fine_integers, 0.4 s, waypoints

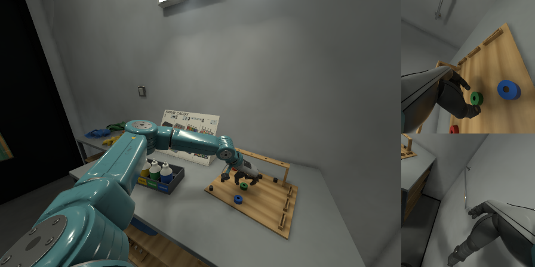R 333 -413 311, 0 0 -100, 100 0 0, 96, tips 15 -12 123, 21 106 124, 4 106 125. L 607 359 42, 19 24 -95, -80 61 0, 28, tips 15 -17 124, 15 -77 126, 6 -43 74. Base. Head 55 21. Camera 178 77 452, 53 77 -35, 82 -57 0
33259,-41265,31137,22188,22204,-22,9600,1503,-1196,12309,2122,10566,12424,405,10620,12530,60706,35867,4162,-12683,25588,1995,2791,1473,-1709,12429,1534,-7675,12558,612,-4325,7389,0,0,0,9653,3620

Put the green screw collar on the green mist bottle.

33281,-41265,31111,22190,22205,-22,9600,1501,-1189,12311,2123,10560,12426,403,10614,12531,61042,36343,2399,-12672,25577,1989,2797,1483,-1698,12430,1536,-7680,12555,574,-4353,7330,-14,28,3,9627,3625
